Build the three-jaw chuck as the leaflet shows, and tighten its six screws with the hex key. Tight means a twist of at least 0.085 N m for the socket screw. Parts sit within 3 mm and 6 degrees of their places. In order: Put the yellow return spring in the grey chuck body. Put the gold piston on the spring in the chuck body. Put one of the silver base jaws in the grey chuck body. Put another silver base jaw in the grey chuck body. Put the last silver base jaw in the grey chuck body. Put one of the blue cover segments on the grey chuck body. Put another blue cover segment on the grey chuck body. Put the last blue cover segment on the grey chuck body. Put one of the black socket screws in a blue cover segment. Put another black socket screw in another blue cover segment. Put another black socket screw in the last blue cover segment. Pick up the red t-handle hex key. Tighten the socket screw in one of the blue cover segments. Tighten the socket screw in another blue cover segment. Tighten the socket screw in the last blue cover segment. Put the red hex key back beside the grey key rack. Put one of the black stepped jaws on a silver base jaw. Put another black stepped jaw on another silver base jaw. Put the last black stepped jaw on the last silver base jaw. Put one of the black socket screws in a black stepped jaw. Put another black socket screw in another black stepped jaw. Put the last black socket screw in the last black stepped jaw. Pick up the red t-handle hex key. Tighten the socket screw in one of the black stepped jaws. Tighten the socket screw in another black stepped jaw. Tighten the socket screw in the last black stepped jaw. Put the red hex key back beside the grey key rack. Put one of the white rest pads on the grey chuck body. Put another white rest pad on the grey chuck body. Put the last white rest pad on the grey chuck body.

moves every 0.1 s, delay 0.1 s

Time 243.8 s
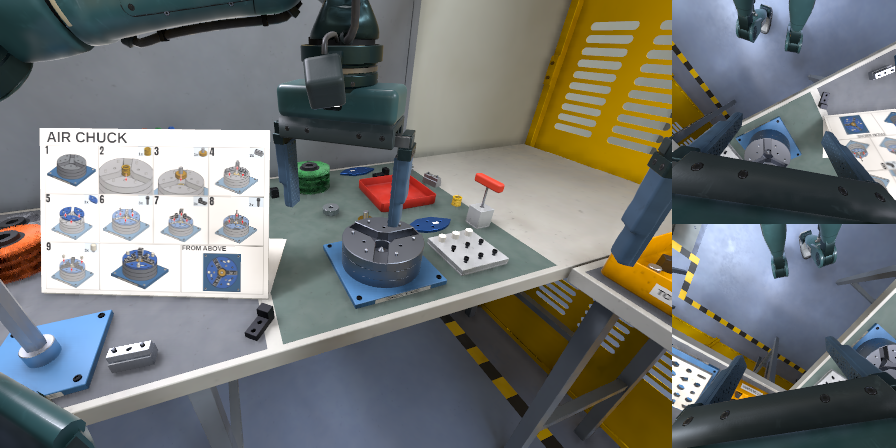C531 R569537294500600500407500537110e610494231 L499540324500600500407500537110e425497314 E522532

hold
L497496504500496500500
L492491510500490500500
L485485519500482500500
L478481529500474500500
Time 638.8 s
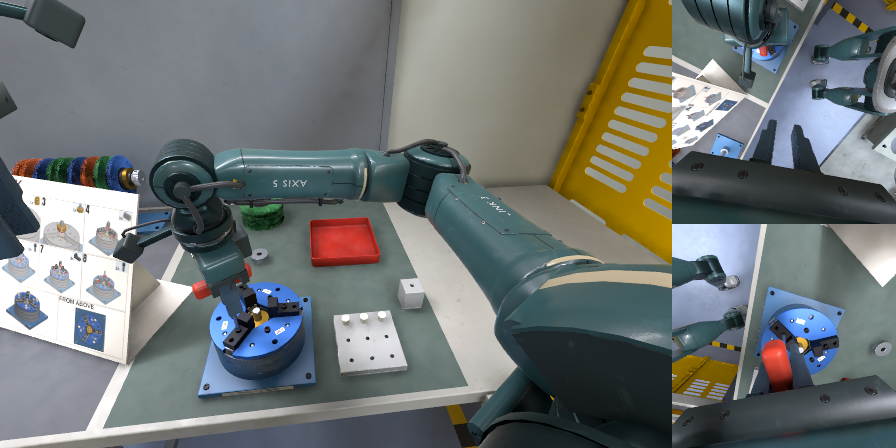C534 R458589328504600501461500592018e529544343 L436534297500600500537500407022e399490232 E463534

R499501500500555500500e499499500
R499501500501556501500
R499501500501556501500
R499501500501556501500
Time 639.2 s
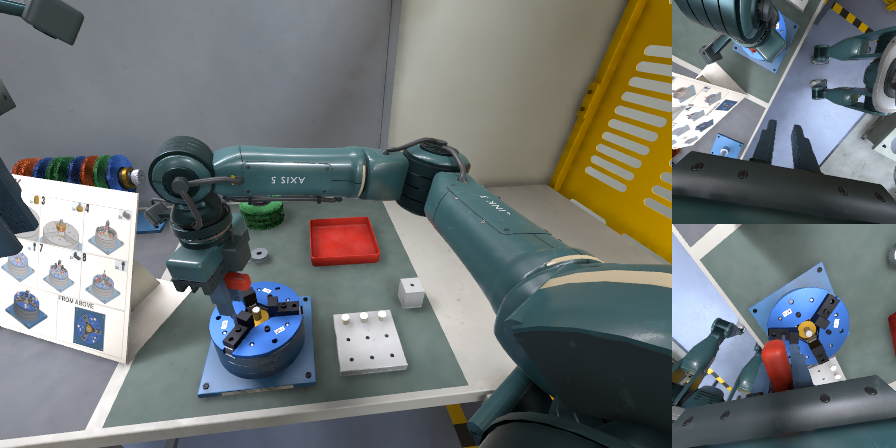C534 R458589327505600499539499592018e529544343 L436534297500600500537500407022e399490232 E463534

R499501500500557501500
R499501500500556501500
R499501500500556500500
R499501500501556500500
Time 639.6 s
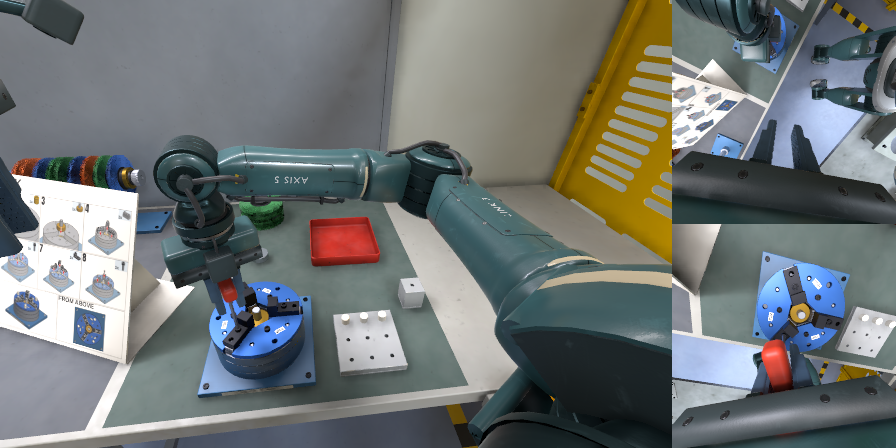C534 R458589327503600497590499544018e529544343 L436534297500600500537500407022e399490232 E463534

R499501501501556500500
R500501501500556501500
R500501501500557501500
R500501501501553500500
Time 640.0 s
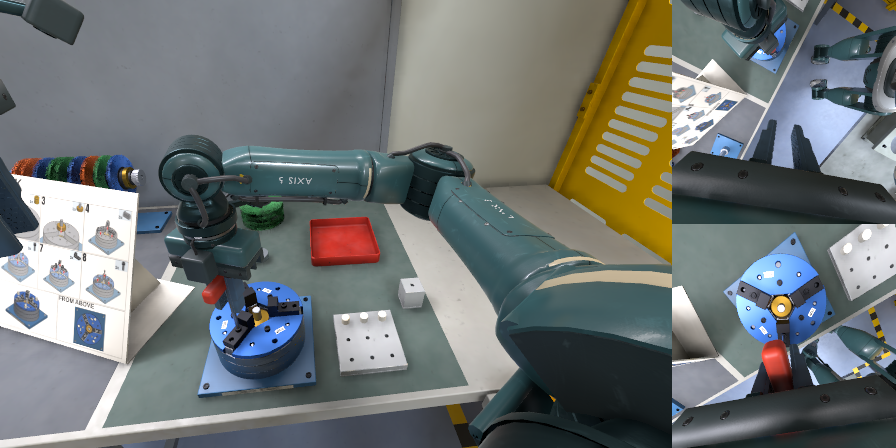C534 R458589327500600496594499465018e530545343 L436534297500600500537500407022e399490232 E463534

R500499501501534499500
R500498500
R500496500500502500500
R500495500500496500500
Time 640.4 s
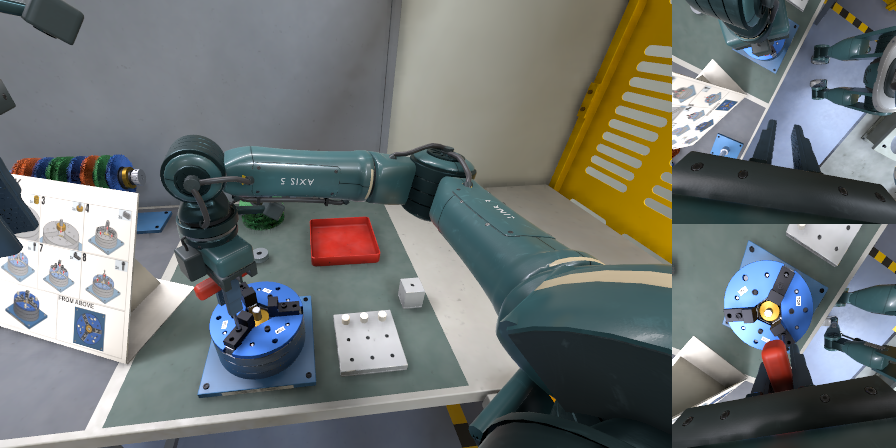C534 R458589327499600498572499431018e531545343 L436534297500600500537500407022e399490231 E463534

R500496500500475500500
R500499500500453500500
R500500500500442500500
R501500500500440500500e498495500
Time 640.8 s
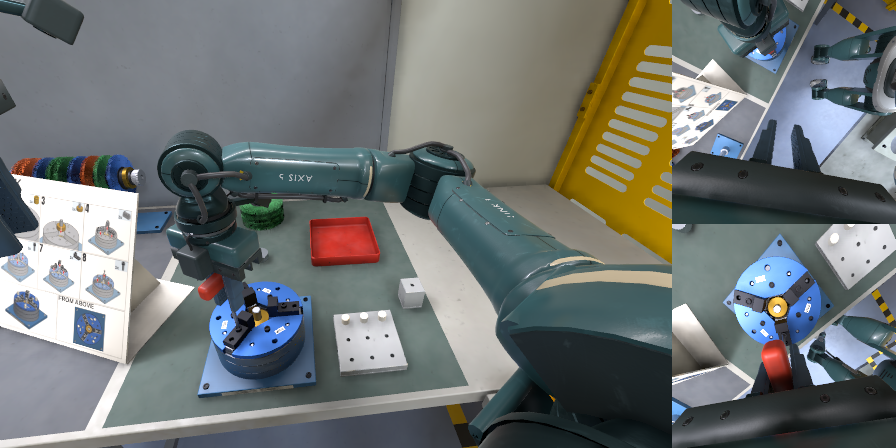C534 R458588327501600497598499480018e530545343 L436534297500600500537500407022e399490231 E463534

R501500500500440499500
R500499500499439499500
R500499500499440500500
R501500501500440500500
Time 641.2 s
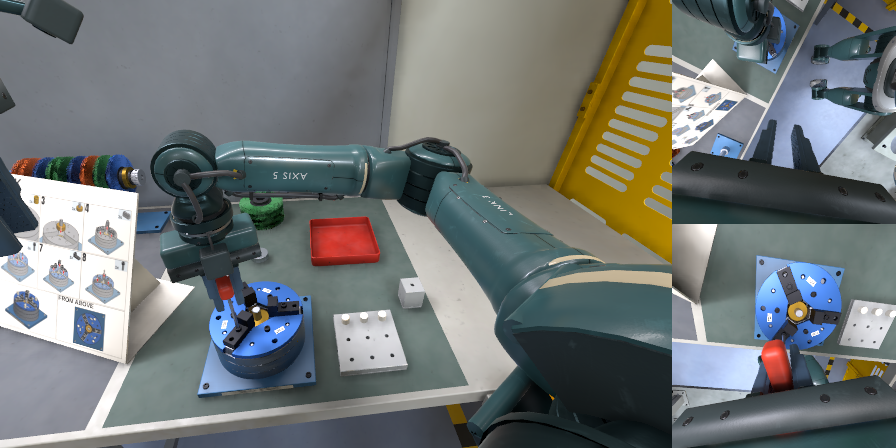C534 R458587327504600497584498553018e529543343 L436534297500600500537500407022e399490232 E463534

R501500500500439500500
R500500500500440500500
R499500500499439500500
R500500501499439499500
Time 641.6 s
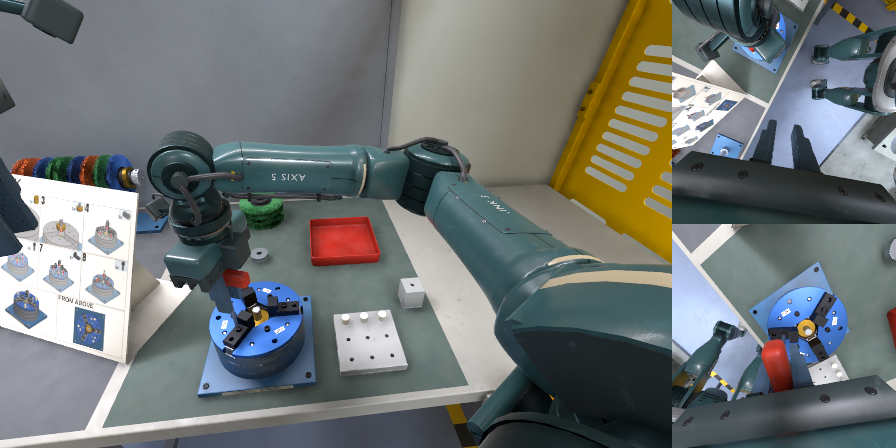C534 R458588327504600500501500600018e528543343 L436534297500600500537500407022e399490232 E463534

R500500501500439499500
R500500500500439500500
R500500500499440500500
R500500500499439500500
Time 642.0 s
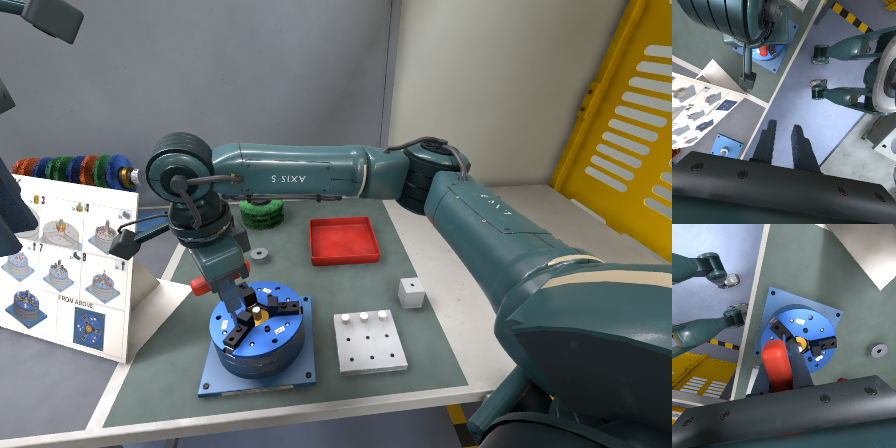C534 R458588328503600503432500573018e528543343 L436534297500600500537500407022e399490232 E463534

R499500500500439500500e504495501
R499500500500439500500
R500499500500440499500
R500499500499440499500
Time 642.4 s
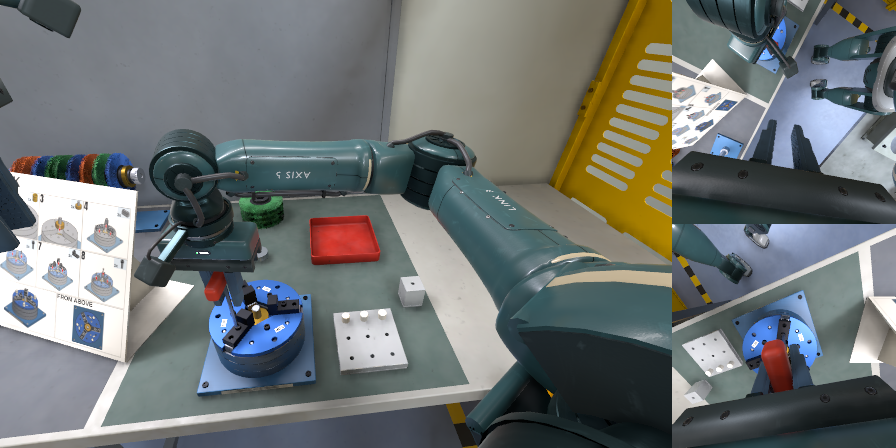C534 R458586328500600503402501483018e530541343 L436533297500600500537500407022e400490231 E463534

R500500500499439499500
R499500500500438500500
R499500499500439500500
R499501499500443500500
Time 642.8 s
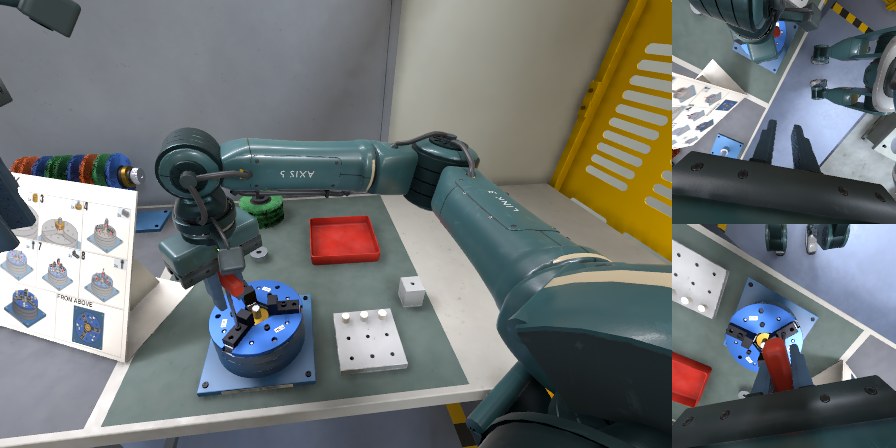C534 R458586328499600502442501419018e531541344 L436533297500600500537500407022e400490232 E463534

R499502500500464500500
R500504500499485500500
R500505500
R500504500
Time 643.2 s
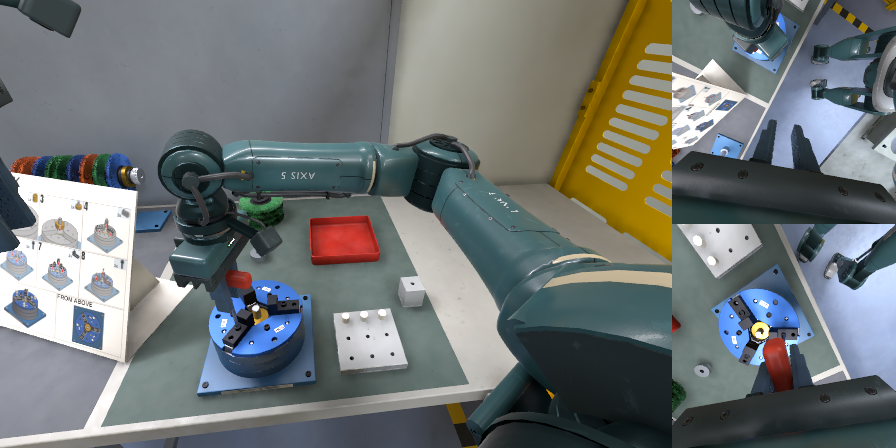C534 R458587328498600500482500402018e531542344 L436533297500600500537500407022e400490232 E463534

hold
hold
R499504500500523500500
R500504500500545501500
R500504500500555501500
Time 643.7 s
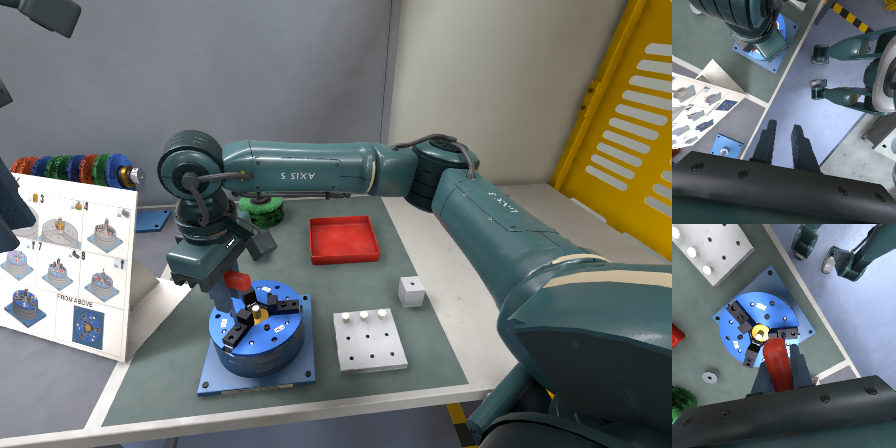C534 R458587328499600501462501408018e531542344 L436533297500600500537500407022e399490232 E463534

R500504500499556501500
R499504500499557501500
R499504500499556501500
R500503500499556501500
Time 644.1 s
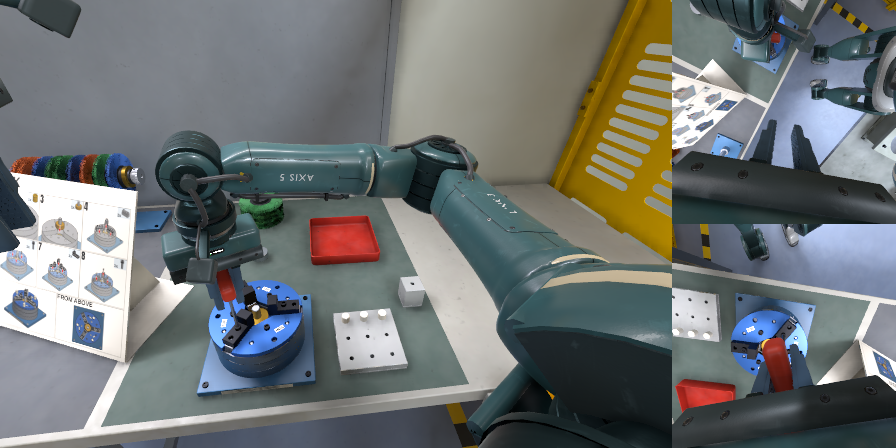C534 R458587328499600503404500472018e530543344 L436533297500600500537500407022e399490232 E463534

R500503500499556501500
R500503499499556501500
R499503499500557501500
R499503499499556501500
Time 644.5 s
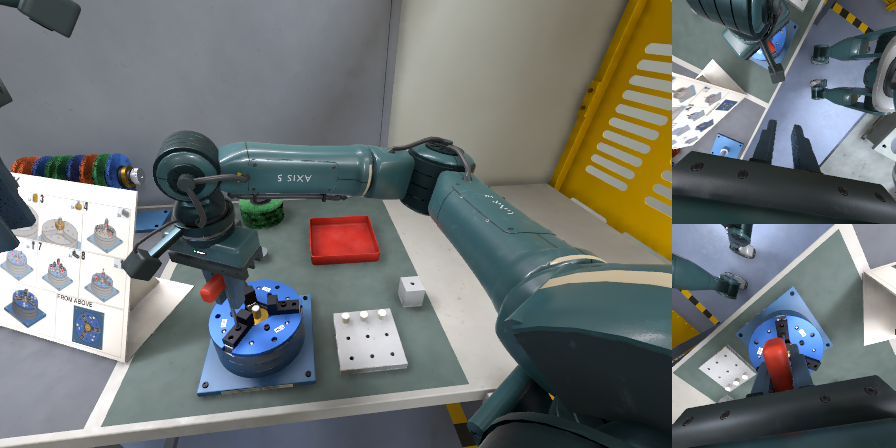C534 R458587328501600503413500550018e529543343 L436533297500600500537500407022e399490232 E463534

R499503499499556501500
R499503499499556501500
R499502499500557501500
R499502500500557501500
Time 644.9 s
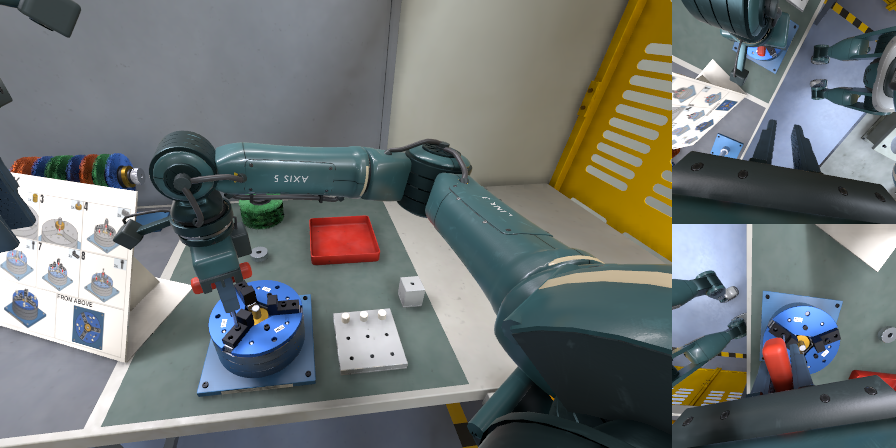C534 R458587328502600502465499594018e529544343 L436533297500600500537500407022e399490232 E463534

R499502500499557502500e501500500
R499502500500556502500
R499502500500556501500
R499502500500556501500
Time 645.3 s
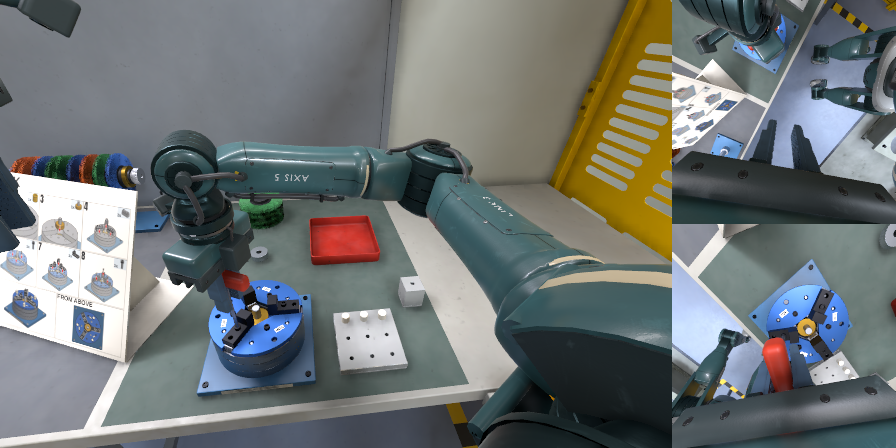C534 R458587327502600500543499590018e529544343 L436533297500600500537500407022e399490232 E463534

R499502500500556501500
R499501500500556501500
R499501500500554501500
R499501500500541501500
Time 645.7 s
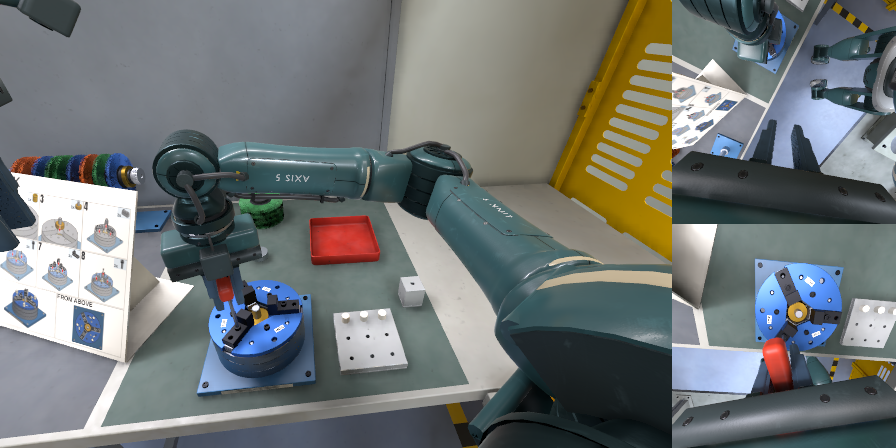C534 R458587327501600499597499523018e530545343 L436533297500600500537500407022e400490232 E463534

R499501500500528501500
R499501500500520501500
R499501500499519501500
R499501500499519501500
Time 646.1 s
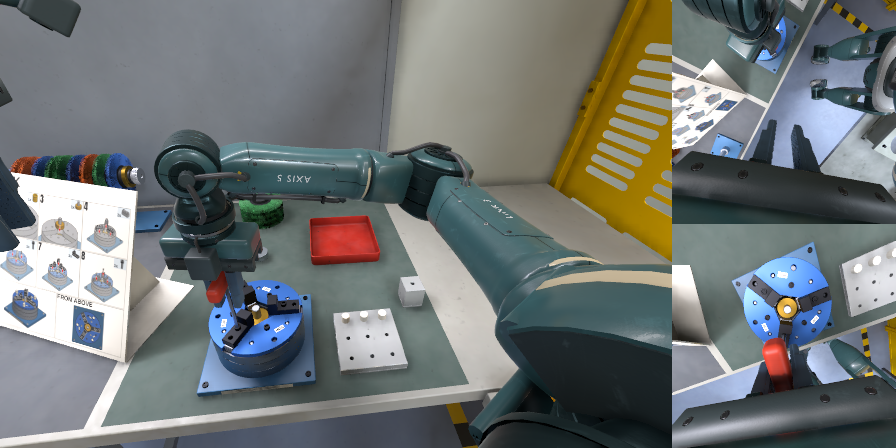C534 R458587327501600499600499492018e530545343 L436533297500600500537500407022e400490232 E463534

R499501500500518501500
R499501500500518501500
R499501500500518501500
R499501500500514501500
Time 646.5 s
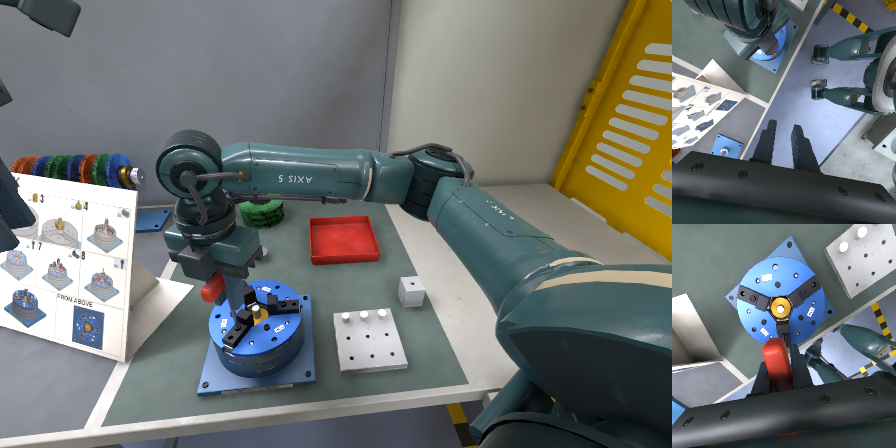C534 R458587327500600499594500466018e530546343 L436533297500600500537500407022e400490232 E463534

R499501500500510501500
R499501500499507500500
R499501500499507500500
R500501500500507501500
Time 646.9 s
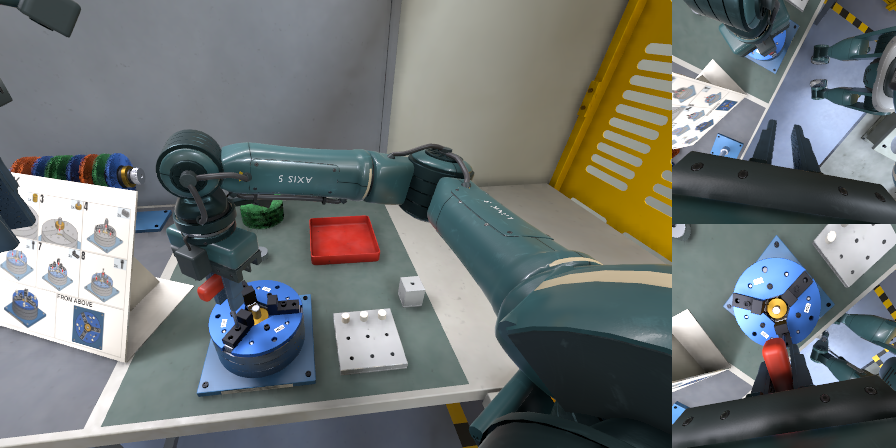C534 R458587327500600499589499454018e530546343 L436533297500600500537500407022e400490232 E463534

R500501500500506501500
R499501500500506501500
R499501500499507500500
R500500500500499500500
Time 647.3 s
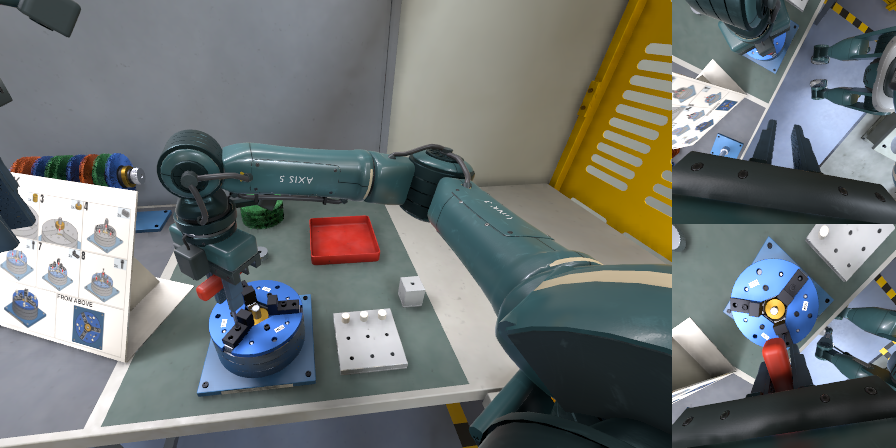C534 R458587327500600499584500446018e530546343 L436533297500600500537500407022e400490232 E463534

hold
hold
hold
hold
R500500500500496500500
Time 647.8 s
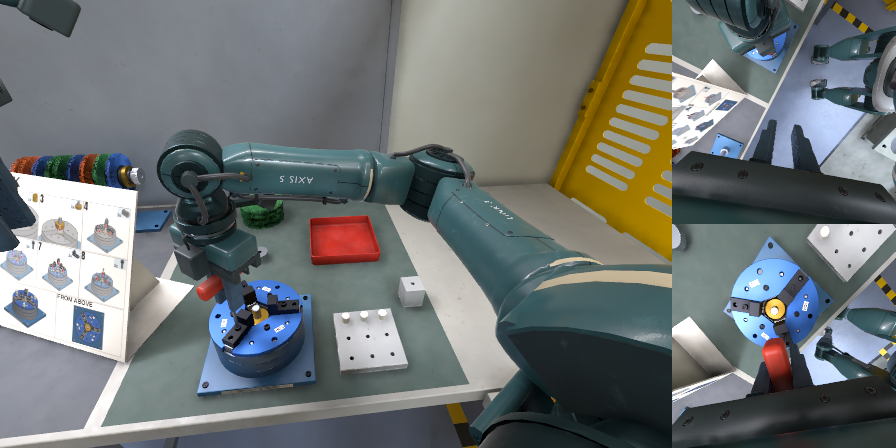C534 R458587327499600499586500448018e530546343 L436533297500600500537500407022e400490231 E463534

R500499500500493500500
R500493500500495500500
R500485500500497500500e501487501
R500479501500492500500e500479501
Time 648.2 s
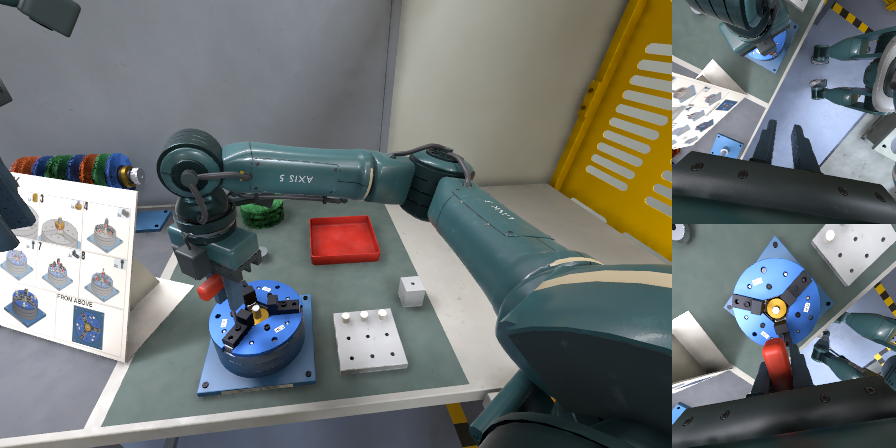C534 R458586327500600499589500454018e530545343 L436533297500600500537500407022e400490231 E463534

R500479503500485500500e501480500
R500485504500477500500e500490500
R499492506501469500500
R499497506501465500500
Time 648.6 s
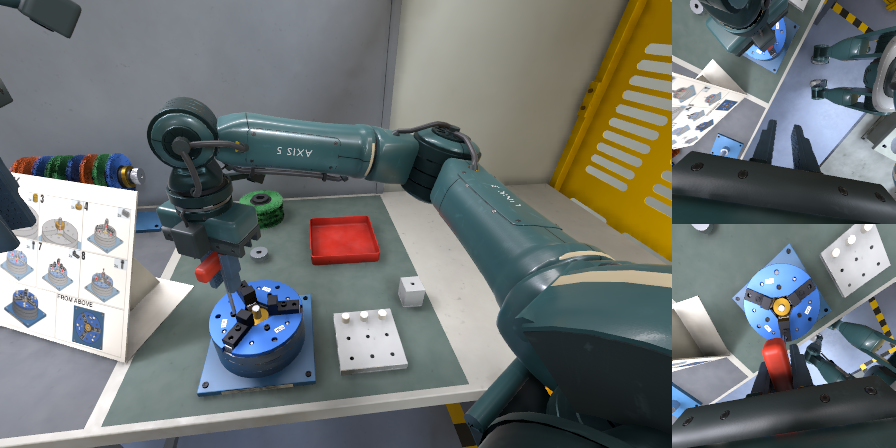C534 R458578329500600499598500479018e530538343 L436533297500600500537500407022e400490232 E463534

R499498507501463500500
R499499507501462500500
R499500507501461500500
R499500507501460500500
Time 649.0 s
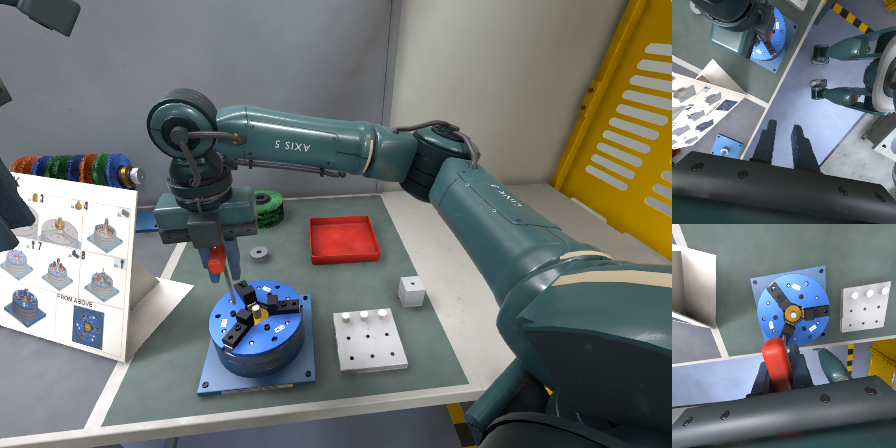C534 R457578331500600499597500525018e530538343 L436533297500600500537500407022e400490232 E463534

R499499507500460500500
R499499507500460500500
R499499506501461500500
R499499507501461500500
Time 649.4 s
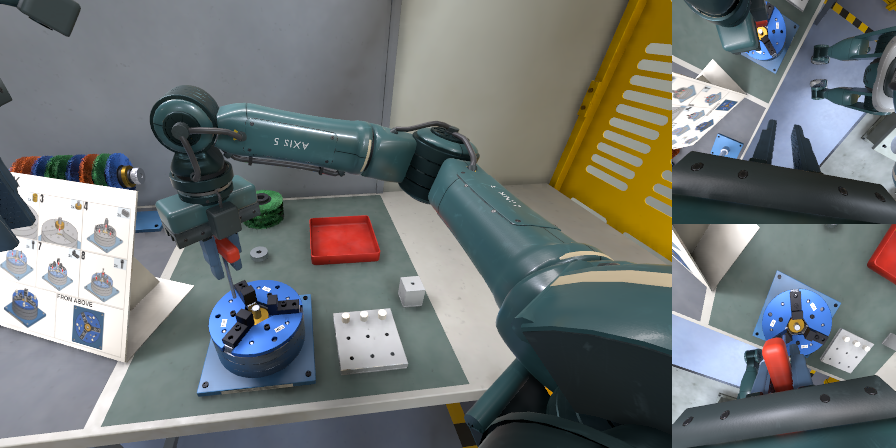C534 R457577334500600499567500574018e530539343 L436533297500600500537500407022e400490231 E463534

R499499507501461500500
R500499507500461500500
R500499507500460500500
R499499507501460500500
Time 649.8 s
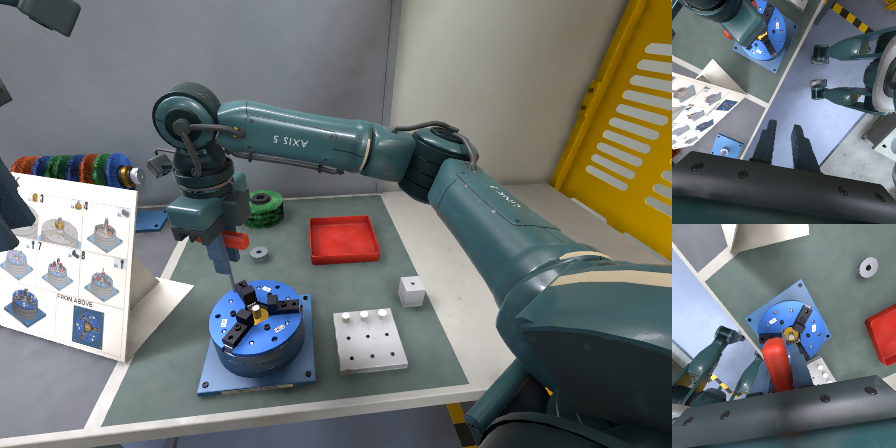C534 R457577337500600500516500599018e530539343 L436533297500600500537500407022e400490231 E463534

R499499507501461500500
R499499507501461500500
R499499507500460500500
R499500507501460500500
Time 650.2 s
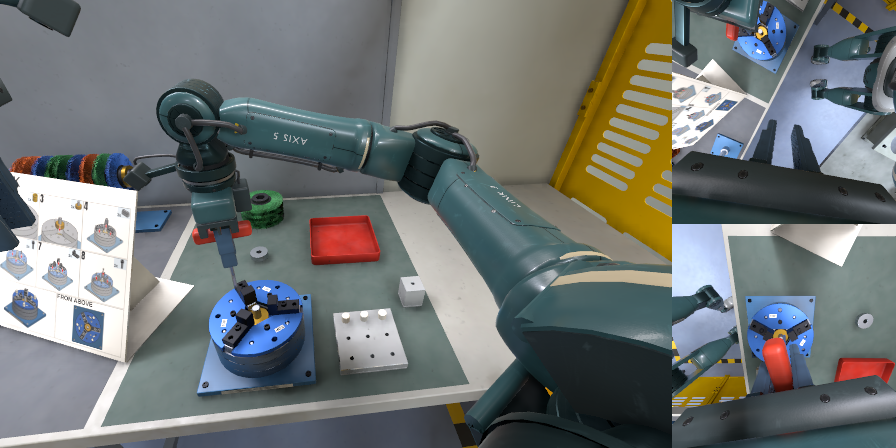C534 R456577340500600500460499592018e530539343 L436533297500600500537500407022e400490231 E463534

R499500506501460499500
R499500506501461499500
R499500507500461500500
R499501507500461500500
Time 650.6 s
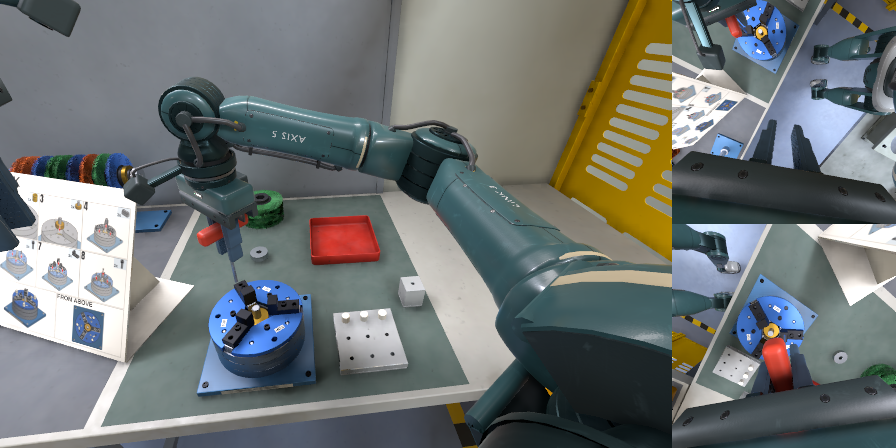C534 R456577343500600501416499555018e529539343 L436533297500600500537500407022e400490231 E463534

R500501507501461499500
R499501507501462499500
R499502507501464500500
R499504506501467500500
